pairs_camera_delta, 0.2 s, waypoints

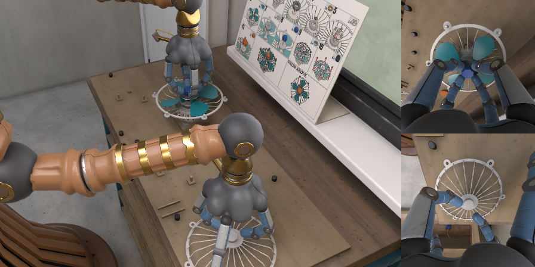R 69 218 884, 0 76 65, 94 22 -25, 39, tips 0 -29 163, 146 0 158, 0 29 163, -143 0 160. L -34 -138 1206, 0 76 65, -27 -63 73, 31, tips 0 25 179, 26 0 179, 0 -26 180, -26 0 179. Base. Camera 819, 0 -76 -65

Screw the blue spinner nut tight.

R: position x=+0 y=+0 z=+0 grip=-1 thumb thumb_x=+0 thumb_y=+0 thumb_z=+0 index index_x=+1 index_y=+0 index_z=+0 middle middle_x=+0 middle_y=+0 middle_z=+0 ring ring_x=-3 ring_y=+0 ring_z=-3 | L: position x=-1 y=+1 z=+0 rotation rx=+0.0 ry=+2.8 rz=+2.5 grip=-16 thumb thumb_x=+0 thumb_y=-3 thumb_z=-2 index index_x=-5 index_y=+0 index_z=-3 middle middle_x=+0 middle_y=+6 middle_z=-4 ring ring_x=+5 ring_y=+0 ring_z=-2 | base forward=+0 left=+0 turn_left=+0.0
